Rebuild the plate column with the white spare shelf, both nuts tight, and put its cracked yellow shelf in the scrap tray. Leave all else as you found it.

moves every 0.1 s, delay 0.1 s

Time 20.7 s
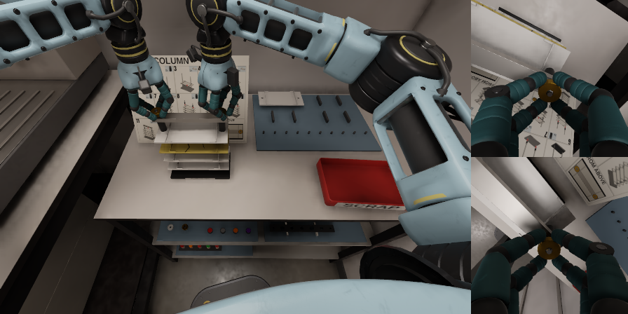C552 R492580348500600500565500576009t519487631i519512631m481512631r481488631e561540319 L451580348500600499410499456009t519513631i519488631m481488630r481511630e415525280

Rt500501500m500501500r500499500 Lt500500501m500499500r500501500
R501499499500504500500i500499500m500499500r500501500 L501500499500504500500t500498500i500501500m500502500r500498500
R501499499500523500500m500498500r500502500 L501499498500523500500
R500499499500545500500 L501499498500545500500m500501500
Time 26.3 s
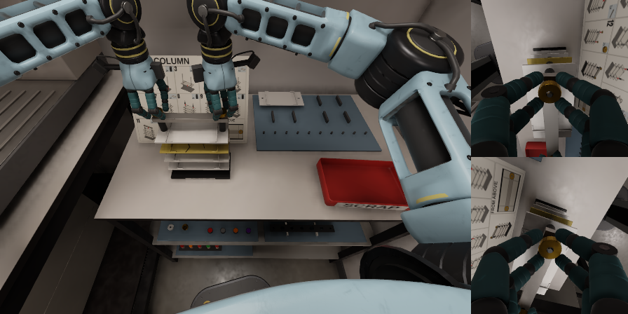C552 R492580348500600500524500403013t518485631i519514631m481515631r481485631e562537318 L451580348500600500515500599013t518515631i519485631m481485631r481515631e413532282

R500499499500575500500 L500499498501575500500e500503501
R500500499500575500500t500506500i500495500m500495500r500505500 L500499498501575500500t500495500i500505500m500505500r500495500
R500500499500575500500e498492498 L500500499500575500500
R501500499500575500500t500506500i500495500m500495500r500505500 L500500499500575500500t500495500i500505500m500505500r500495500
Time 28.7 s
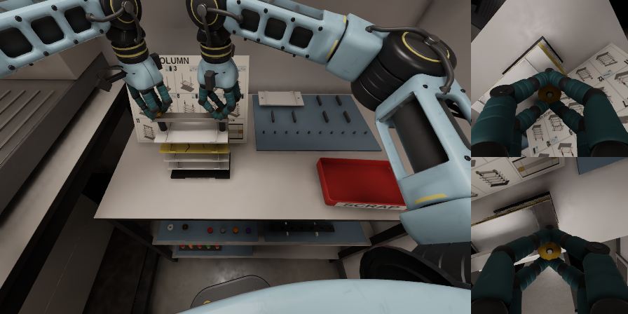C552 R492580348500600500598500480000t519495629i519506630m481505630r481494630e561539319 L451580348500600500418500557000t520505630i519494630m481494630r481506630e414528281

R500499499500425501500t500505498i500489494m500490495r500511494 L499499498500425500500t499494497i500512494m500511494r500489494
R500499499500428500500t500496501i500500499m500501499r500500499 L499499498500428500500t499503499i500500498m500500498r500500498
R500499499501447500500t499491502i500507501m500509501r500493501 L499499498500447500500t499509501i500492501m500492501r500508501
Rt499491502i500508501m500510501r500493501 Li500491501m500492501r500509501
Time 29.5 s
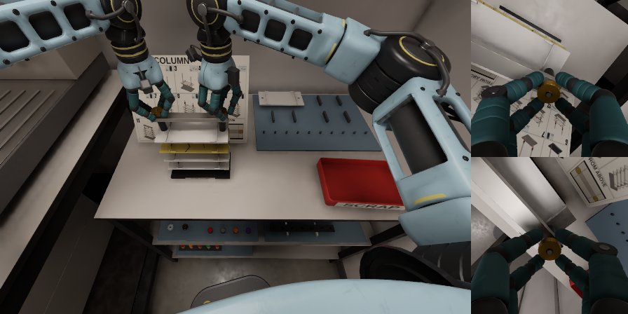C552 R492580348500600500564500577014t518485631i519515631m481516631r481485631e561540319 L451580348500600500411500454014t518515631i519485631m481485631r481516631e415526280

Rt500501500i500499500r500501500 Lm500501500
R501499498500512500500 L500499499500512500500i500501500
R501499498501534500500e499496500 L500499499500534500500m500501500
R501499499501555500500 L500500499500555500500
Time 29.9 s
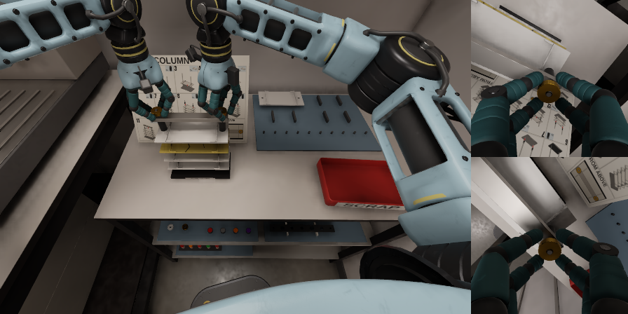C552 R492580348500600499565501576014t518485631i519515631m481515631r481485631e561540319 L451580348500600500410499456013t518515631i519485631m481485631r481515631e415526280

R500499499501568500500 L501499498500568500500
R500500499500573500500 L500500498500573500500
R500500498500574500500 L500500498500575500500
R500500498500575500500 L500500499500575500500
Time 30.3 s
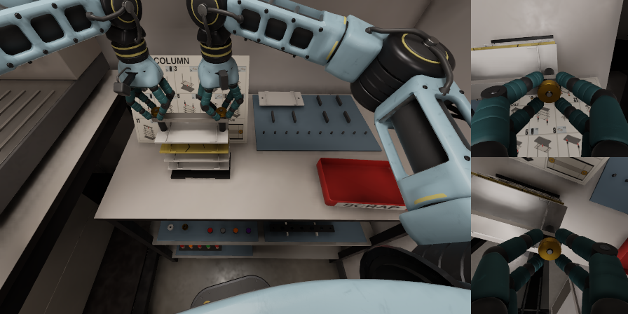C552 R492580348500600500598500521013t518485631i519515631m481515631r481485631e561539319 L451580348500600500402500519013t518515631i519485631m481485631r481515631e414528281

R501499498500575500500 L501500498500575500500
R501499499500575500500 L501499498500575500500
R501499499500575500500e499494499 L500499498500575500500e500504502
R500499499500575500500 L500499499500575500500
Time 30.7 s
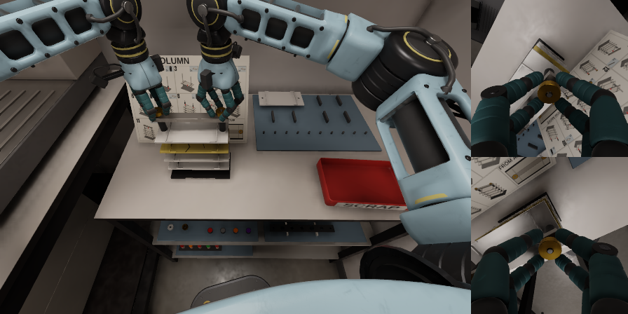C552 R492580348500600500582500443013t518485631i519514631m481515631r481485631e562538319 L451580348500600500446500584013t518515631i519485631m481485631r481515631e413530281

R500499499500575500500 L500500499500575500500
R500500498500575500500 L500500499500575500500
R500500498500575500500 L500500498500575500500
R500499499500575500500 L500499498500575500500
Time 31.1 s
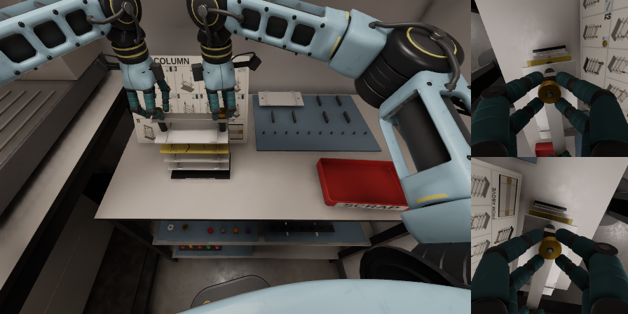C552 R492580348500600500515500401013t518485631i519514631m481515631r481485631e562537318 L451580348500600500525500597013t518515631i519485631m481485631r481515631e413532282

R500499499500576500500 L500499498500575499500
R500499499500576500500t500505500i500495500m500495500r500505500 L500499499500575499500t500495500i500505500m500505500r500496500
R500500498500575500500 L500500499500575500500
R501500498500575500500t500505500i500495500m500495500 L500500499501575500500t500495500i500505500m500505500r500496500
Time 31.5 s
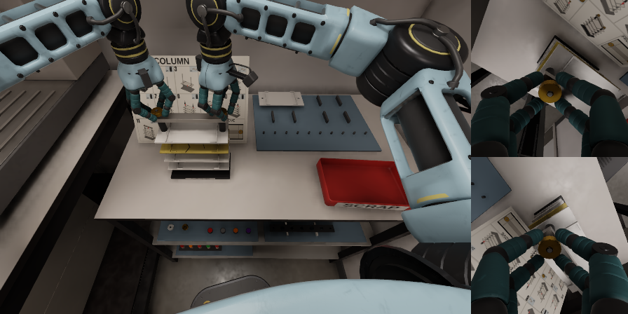C552 R492580348500600500437500422012t518486631i519514631m481514631r481486631e562536318 L451580348500600500588500548012t518514631i519486631m481486631r481514631e413534282

R501500499500575500500t500500499i500495500m500495500r500505500 L501500499501575500500t500495500i500505500m500505500r500496500
R500499499t500499500i500495500m500495500r500505500 L500499498t500495500i500505500m500505500r500496500
R500499499500510500500i500495500m500499500 L500499498500509500500t500499500i500505500m500499500r500501500
R500499499500469500500t500501500i500499499m500498499r500501499 L500499498500467500500t500498499i500504498m500504498r500497498e502495499
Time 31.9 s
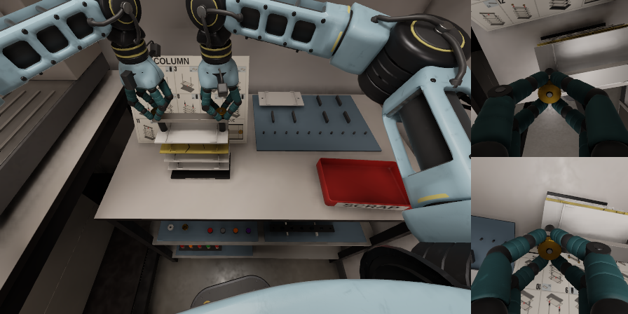C552 R492580348500600500401500489003t518489631i519508631m481509632r481491631e562534318 L451580348500600500596500472000t519507631i519491631m481492631r481510631e412535282

R500499499500444500500t500507498i500492496m500491496r500509496e498501500 L500500498500441500500t500495497i500510495m500509496r500491496
R501499499500434500500t500511495i500484491m500484492r500516492 L500499498500431500500t500490495i500514492m500515493r500485493
R501499499500432500500t500513494i500480489m500481490r500519490 L500499498500429500500t500489495i500515492m500517492r500484493
R501499499500431500500 L500498499500428500500t499488494i500516491m500517491r500484492
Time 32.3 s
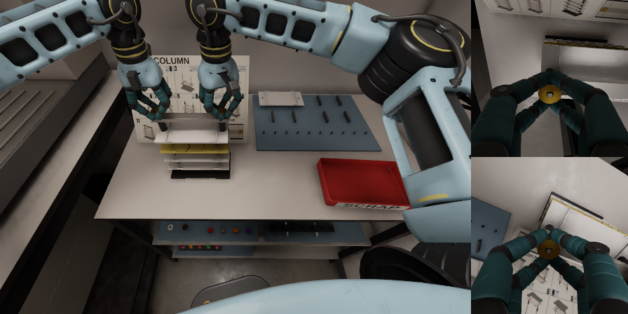C552 R492580348500600500414500449000t519492630i519507631m481506630r481493631e562534318 L451580348500600500599500516000t519507630i519495630m481494630r481507630e413533282

R500499499500431500500 L501498499500428500500
R500499499500431500500 L500498499500427500500i500514492
R500499499500431500500 L500498499500427500500t499491496
R500499499500431500500 L500498499500427500500r500487493
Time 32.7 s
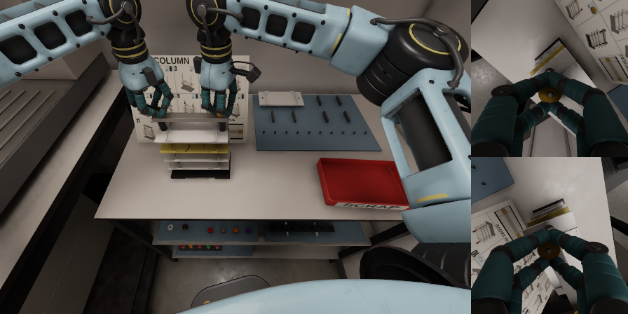C552 R492580348500600500472500404000t519494629i519505630m481505630r481494630e562536318 L451580348500600500559500581000t519503629i519497629m481498629r481504629e413532282

R500499499501431500500 L500498499500428500500
R500499499501430500500 L500498499500428500500i500515492r500487493
R500499500500430500500 L500498499500428500500e504492499
R500499500500430500500 L500499499500427500500m500514492
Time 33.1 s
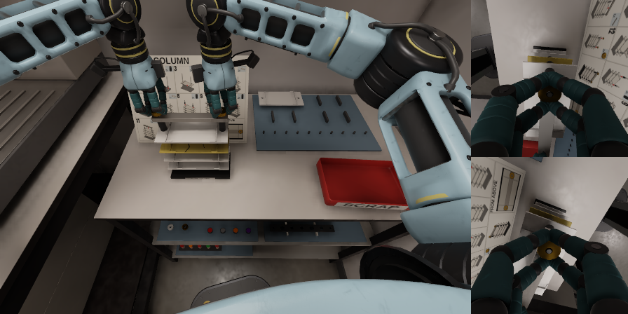C552 R492580348500600500545500411000t519494629i519505630m481505630r481494630e562537319 L451580348500600500484500599000t519503629i519496629m481497629r481503629e413531282

R500499499500431500500 L500499499500427501500i500516491
R500499499500431500500 L499499498500427500500
R499499499500431500500 L499499499500428500500r500486492
R499499499500431500500t499506497i500485492m500485492r500515492 L499498498500428500500t499493496i500513492m500512493r500488493
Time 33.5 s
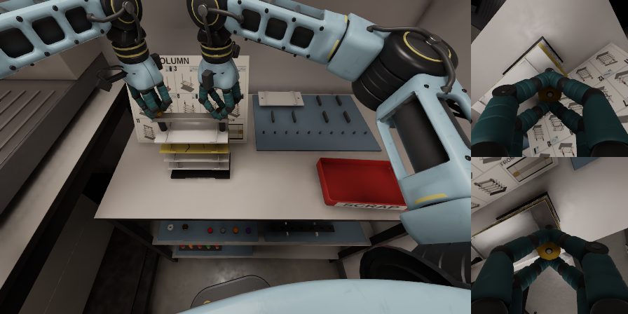C552 R492580348500600500594500466000t519494629i519505630m481505630r481494630e561539319 L451580348499600500418500557000t520503629i519497630m481498629r481503629e414529281

R499499499500431500500t499500499i500494496m500494496r500506496 L499498498500428500500t499500499i500504497m500503498r500497498
Rt499494502i500505500m500505500r500495500 Lt499508501i500493500m500492501r500508501
R499499499500493501500t500492502i500509501m500509501r500492501 L499498498500493500500t499511502i500489502m500488502r500512503
R499499499500532501500t500492502i500510501m500509501r500491501 L499499498500533500500t499512502i500487502m500487502r500513502
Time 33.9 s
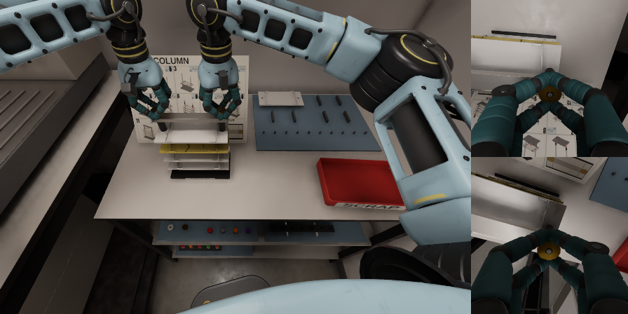C552 R492580348500600500595500530000t519493629i519506630m481506630r481494630e561540319 L451580348499600500400499493000t519504629i519497629m481497629r481503629e414527280

R500499499500557500500t500495501i500509501m500508501r500492501 L500499498500559500500t499509501i500489502m500489502r500511502
R501499499500566500500t500498500i500503500r500496500e500494499 L501500499500569500500t500503501m500493501r500505501
R501499499500568500500m500501500r500499500 L501500499500572500500t500499500i500499500m500499500r500500501
R500499498500569500500t500501500m500499500r500501500 L500500499500572500500i500502500m500502500r500498500
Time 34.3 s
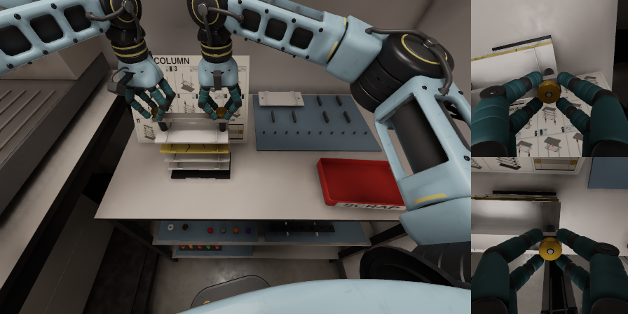C552 R492580348500600500600500494015t519485631i519516631m481516631r481484631e562539319 L451580348500600500405500531017t518517631i519483631m481483631r481517631e414528281

R500500498500569500500i500499500 L500500498500572500500
R500499498500569499500 L500499498500572500500
R500499499500569499500m500499500r500501500 L500499498500572500500
R500499499500569500500 L500499499500573500500
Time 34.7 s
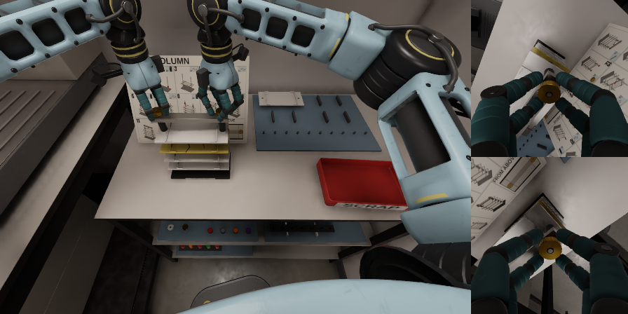C552 R492580348499600500569500427013t519486631i519515631m481515631r481485631e562538319 L451580348500600500455500589013t518515631i519485631m481485631r481515631e413530281

R500500499500569500500 L500500499500573500500
R501500498500569500500 L500500499500573500500e501503501
R501500498500569500500 L501500498500572500500
R500499498500569500500 L501499498501572500500
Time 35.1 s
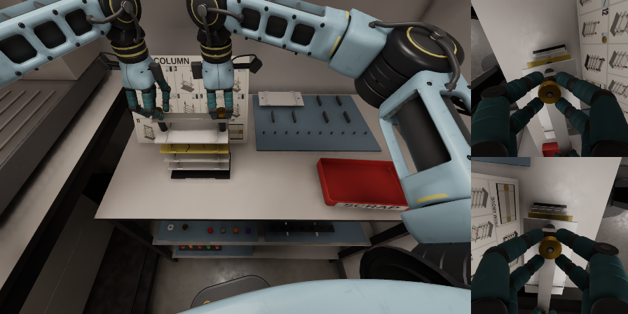C552 R492580348500600500501500400013t519486631i519515631m481515631r481485631e562537318 L451580348500600500532500595013t518515631i519485631m481485631r481515631e413532282

R500499499500570500500 L501499498500572499500
R500499499500570500500t500505500i500496500m500495500r500505500 L500499499500572499500t500495500i500505500m500505500r500495500
R500499499500569500500 L499499499500572500500
R500499499500569500500t500505500i500495500m500495500r500505500 L500500499500572500500t500495500i500505500m500505500r500495500
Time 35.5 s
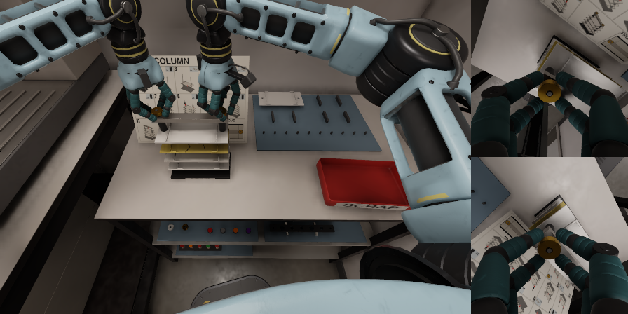C552 R492580348500600500432500427012t519487631i519514631m481514631r481486631e562536318 L451580348500600500590500544011t518514631i519486631m481486631r481514631e413533282

R500499499500569500500t499500500i500495500m500495500r500505500e498493498 L500500498500573500500t500495500i500505500m500505500r500495500
R500500499500547500500t500499500i500495500m500495500r500505500 L500500498500549500500t501500500i500505500m500505500r500495500
R500499499500507500500i500495500m500495500r500505500 L500499498500507500500t500501500i500501500m500505500r500495500
R500500499500468500500t500503499i500497499m500497499r500503499 L500499498500466500500t500497499i500505498m500504498r500495498
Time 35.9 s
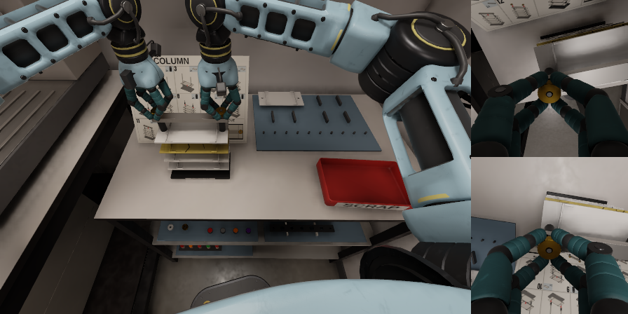C552 R492580348500600500400500490005t518488632i519509631m481508631r481492631e561533318 L451580348500600500596500471001t519508631i519491632m481492631r481509632e413535282

R501499499500443500500t500507497i500492496m500492496r500508496 L500499499500441500500t499491497i500512494m500510495r500489494
R501500499500434500500t500511496i500486493m500486493r500514493 L500499499501431500500t500487494i500519490m500517490r500483490
R501499499500431500500t500512495i500484491m500484491r500517491 L500499499501429500500t500488494i500518490m500518490r500483490e501492498
R500499499500431500500t499511495i500484491m500483490r500518490 L500499499501428500500t500488494i500518490r500483490
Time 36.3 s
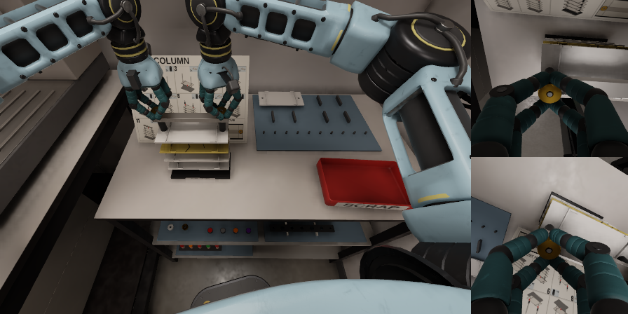C552 R492580348500600500414500450000t519492630i519507630m481506631r481493631e562534318 L451580348500600500599500516000t519506630i519494630m481494631r481506630e413534282

R500499499500430500500t499510495i500483491m500482490r500519490 L500498499500428500500t499489495i500517491r500483491
R500499499500431500500 L501498499500427500500
R500499499500431500500 L501498499500427500500
R500499499500431500500 L500499499500427500500
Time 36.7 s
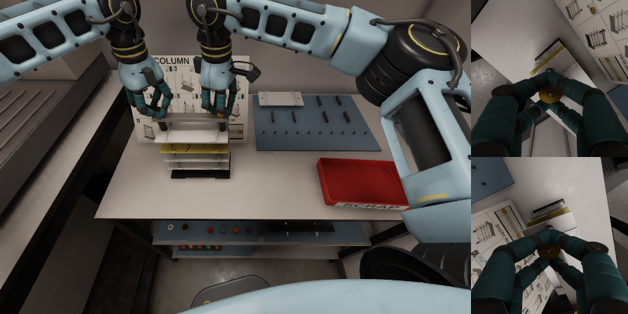C552 R492580348500600500472500404000t519497628i519504629m481505630r481494631e561536319 L451580348500600500559500581000t520502629i519496630m481494630r481505630e413532282

R500499499500430500500 L500499499500428500500i500516491
R500499499500430500500 L500499499500428500500
R500499500500431500500 L500499499500428500500
R499499499500431500500 L500499499500427500500
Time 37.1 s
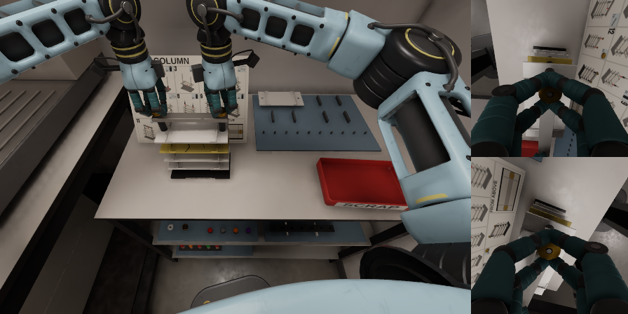C552 R492580348500600500545500411000t519497628i519504630m481505630r481494631e561537319 L451580348500600500484500599000t519502629i519496630m481494630r481505630e413531281

R499499499501431501500 L500499499500427500500
R500499499500431501500 L500499499500427500500
R500499499500431501500 L499499499500428500500
R500500499500431500500t499504498i500489493m500489493r500513492 L499499499500428500500t499495497i500513492m500514492r500486492
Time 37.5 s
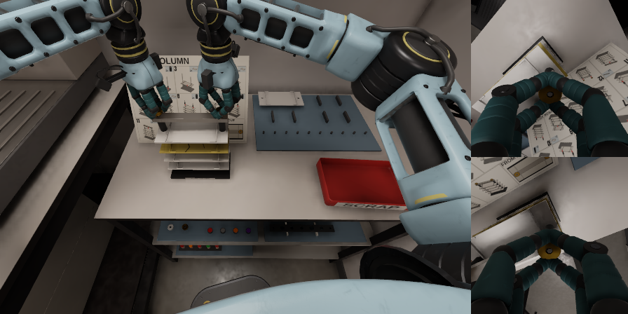C552 R492580348500600500594500466000t519497628i519503629m481502629r481496630e561539319 L451580348500600500418500557000t519502629i519496630m481494630r481505630e413529281

R499500499500430500500t499493502i500502499m500503499r500499498 L499500499500428500500t499506501i500499498m500501498r500500498e505492499
R499500499500442500500t499481503i500517502m500518502r500483501 L499500499500439500500t499519503i500484501m500485501r500515501
R499499499500462500500t499477503i500523503m500524503r500478502 L499499498500460500500t499523503i500477502m500480501r500520501
R500499499t500479501i500524502m500525502r500476501 L499499498t499522501i500476502m500479501r500521501
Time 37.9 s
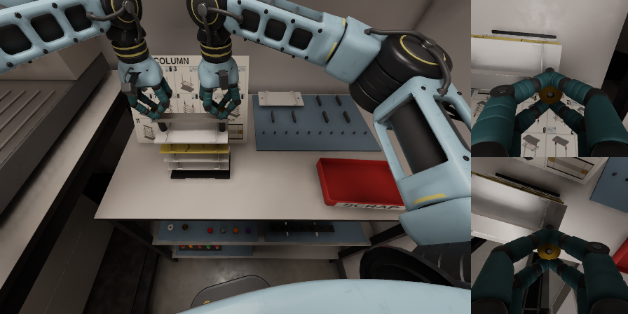C552 R492580348500600499595500531000t519495629i519504628m481503628r481496629e561540319 L451580348500600500400500493000t519504629i519496629m481494630r481507630e414527281

Rt500490500r500486500 Lt500511500i500486501m500488501r500513501
Rt500498500i500505500m500506500r500495500 Lt500503500i500495500m500495500r500505500
Rm500500501 Lm500499500
R501499498501504500500i500498500m500498500 L501499498500504500500i500501500r500499500
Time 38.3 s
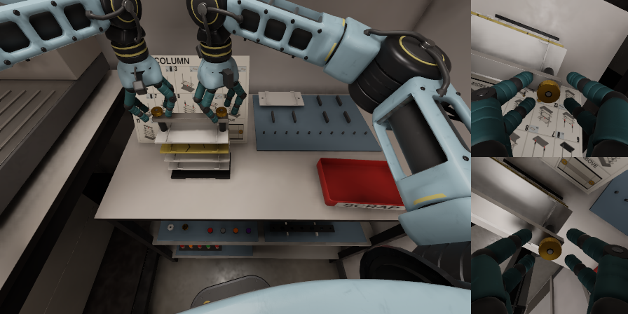C552 R492580348500600499585500553040t519472631i519528631m481528631r481473631e561540319 L451580348500600500405500468038t518528631i519473631m481474631r481527631e415526280

R500499498501523500500r500501500 L500499498500523500500
R500499499501545500500e500495499 L500499498500545500500
R500499499500563500500 L500500499500563500500
R500500499500572500500 L500500499500572500500
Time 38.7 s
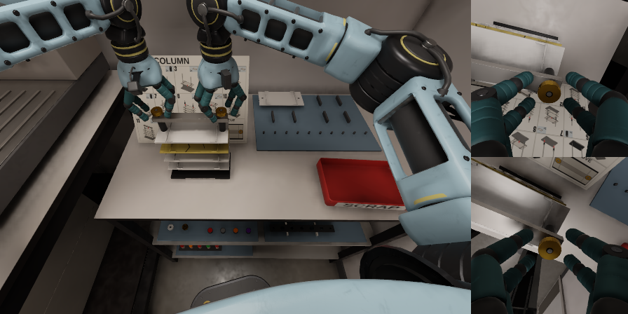C552 R492580348500600500593500536037t519474631i519527631m481526631r481474631e561540319 L451580348500600500401500486036t518526631i519474631m481474631r481526631e415527281

R500500498500575500500 L500500499500575500500
R500500498500576500500 L500499499500576500500
R500499498500576500500 L500500498500576500500
R501499499500572500500 L500500498500572500500
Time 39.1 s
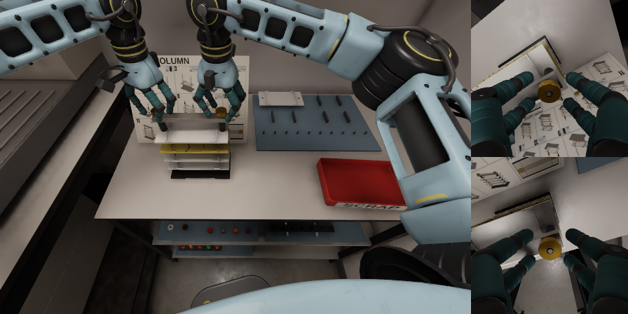C552 R492580348500600500591500458036t519474631i519526631m481526631r481474631e562538319 L451580348500600500421500561036t518526631i519474631m481474631r481526631e414529281

R501499499500553500500 L501500498500553500500
hold
R500500499500512500500
L500499499501504500500
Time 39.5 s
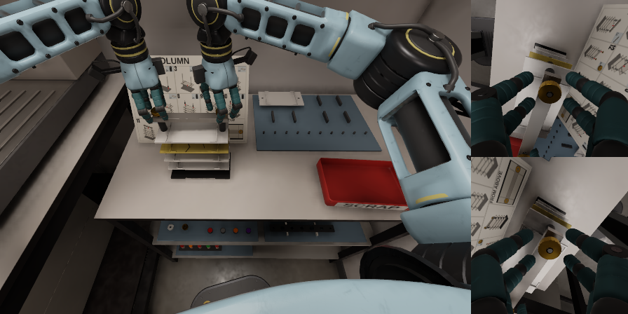C552 R492580348500600500548500412036t519474631i519526631m481526631r481474631e562537319 L451580348500600500473500596036t518526631i519474631m481474631r481526631e413531281

hold
R500499498
L500499498500500500500
R500499498500500501500 L501499498500500499500
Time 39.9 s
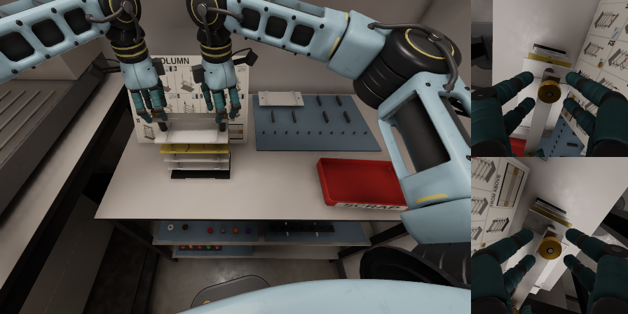C552 R492580348500600500545500411036t519474631i519526631m481526631r481474631e562537319 L451580348500600501476499597036t518526631i519474631m481474631r481526631e413531281

R500499498499500502500 L502499499500500497500
R499499498498500504500 L503499499501500495500
R498498497497500506500 L503498499502499493500
R497498497496500508500 L504498499502499492500
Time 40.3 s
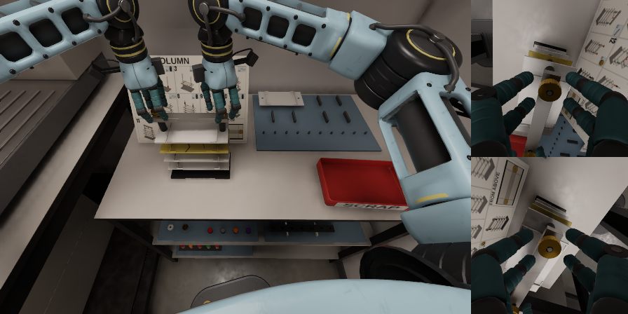C552 R491580348497600499545500411036t519474631i519526631m481526631r481474631e562538319 L451580348503600501476500597036t518526631i519474631m481474631r481526631e413531281

R496498497496500508500 L504498500502500492500
R496498497496500508500 L504498500502500492500
R497498497496500508500 L505498500502500491500
R497498497496500508500 L505498500502500491500
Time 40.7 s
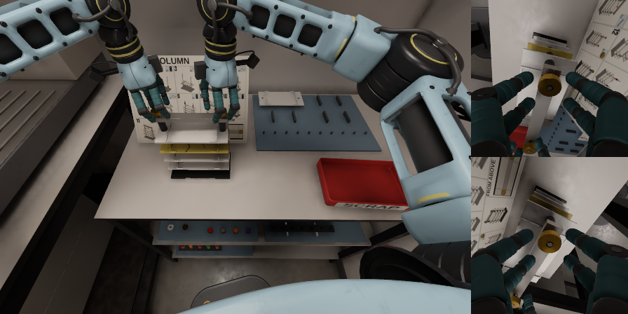C552 R490579347489599494545500411036t519474631i519526631m481526631r481474631e564539319 L453579349512599503476500597036t518526631i519474631m481474631r481526631e410532280

R497498497496500508500 L505498499502500491500
R497498496497500508500 L504498499502500492500
R498498495497500507500 L504499498502500492500
R498499496498500506500t500511500i500489500m500490500r500511500 L503499498502500494500t500489500i500511500m500511500r500490500
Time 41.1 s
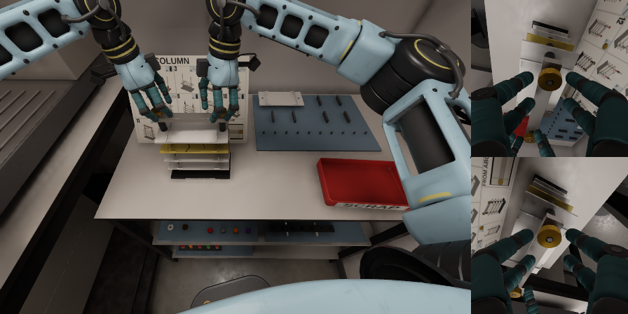C552 R489579347480598490545500411036t519474631i519526631m481526631r481474631e567541319 L455579349521598505476500597036t518526631i519474631m481474631r481526631e407534279

R499500498t500504499i500494499m500494499r500506499 L502500499t500495499i500507499m500507499r500493499
Rt500503500i500496500m500496500r500504500 Lt500496500i500504500m500504500r500496500
Ri500498500m500495500r500505500 Li500505500m500505500r500495500
R500499499i500501500 L500499499t500492498i500509497m500509497r500491497
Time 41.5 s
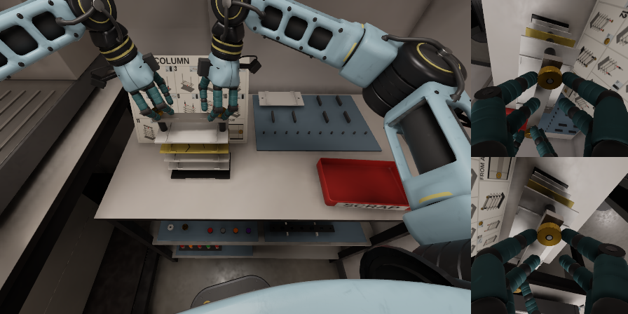C552 R488579346477597489545501411026t519479631i519521631m481520631r481480631e568542319 L455579349525597506476500597025t518521631i519480631m481480631r481520631e406535278

Lt500486495i500518493m500518493r500482493
Rt500505499i500492498m500494498r500506498 Lt500482493i500524489m500522490r500479490
Rt500513496i500481494m500485494r500515494 Lm500516492
Rt500517493i500474489m500478489r500522489 Li500525489m500510495r500490495
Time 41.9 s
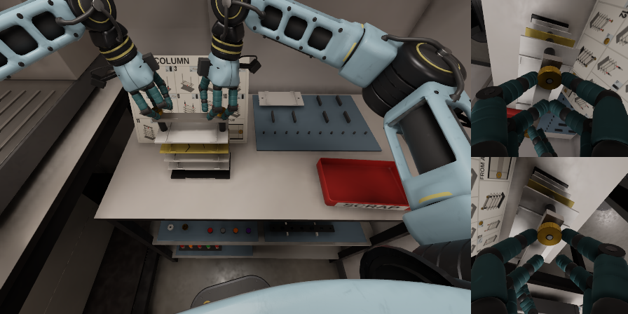C552 R488579346477597489545501411024t519480631i519520631m481514630r481486630e568542319 L455579349525597507476500597021t518519630i519481631m481494626r481506626e406535278

Rt500516494m500482491r500518491 Lt500484494
R500498499t500516494i500475489m500488494 L500497499
R500496499i500474489 L500496499
R500495499 L501495499
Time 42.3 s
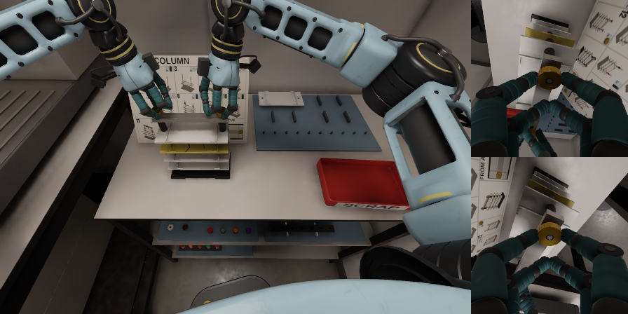C552 R488579346477597489545501411021t519482630i519519631m481506627r481494627e568542319 L455578349525597507476500597021t518518630i519481631m481494626r481506626e406535278

R501495499 L501496498
R501496499 L501496498
hold
hold
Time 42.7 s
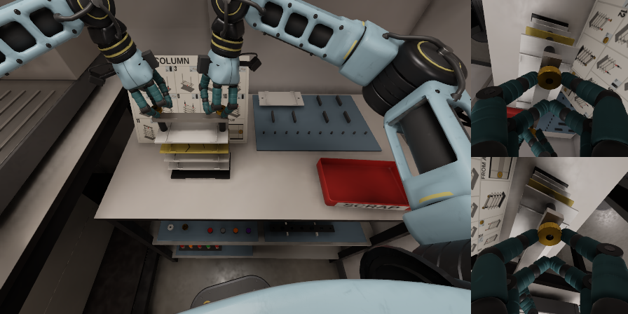C552 R488577346476597489545501411021t519482630i519519631m481506627r481494627e568542319 L455577349525597507476500597021t518518630i519481631m481494626r481506626e406534278

R500499498
hold
hold
R500493499 L500493499
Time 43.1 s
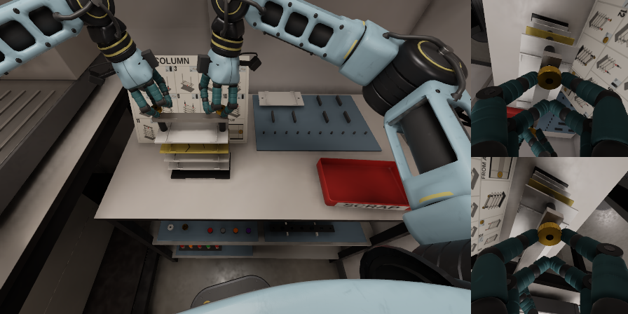C552 R488577346476597489545501411021t519482630i519519631m481506627r481494627e568542319 L455577349525597507476500597021t518518630i519481631m481494626r481506626e406534278

R501486499 L499486498
R503478500 L497479498
R506476501500501500500 L493477498500501500500
R514486505500503500500 L484487498500502500500
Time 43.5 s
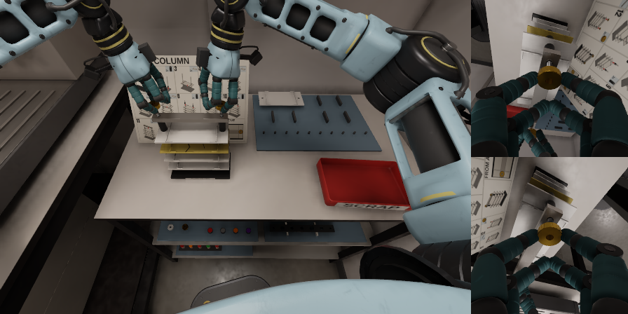C552 R488573346476597489545501411021t519482630i519519631m481506627r481494627e567540318 L455573349525597507476500597021t518518630i519481631m481494626r481506626e406533278

R523500511500505499500 L473501498500503500500
R535517518500508499500 L459518498500504500500
R542530522499510500500 L450530498500505500500e479514488
R543542523500512500500 L450541497500506500500
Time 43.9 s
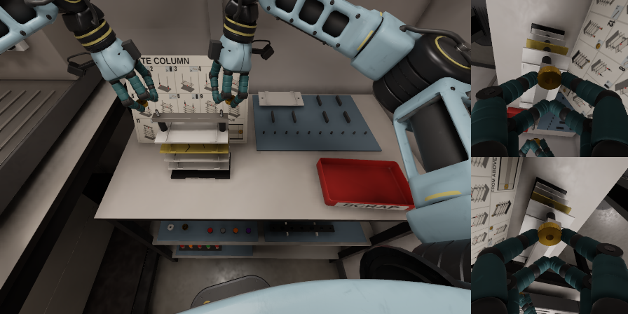C552 R496573351476597490540500408021t519482630i519519631m481506627r481494627e571540318 L446574349525597506479500598021t518518630i519481631m481494626r481506626e404533277

R539551521500513500500 L457551497500507500500
R528559515500513499500 L471559497500507501500
R516565511500513499500e514522496 L485566497500507501500
R506569506500513499500 L497569498500506501500
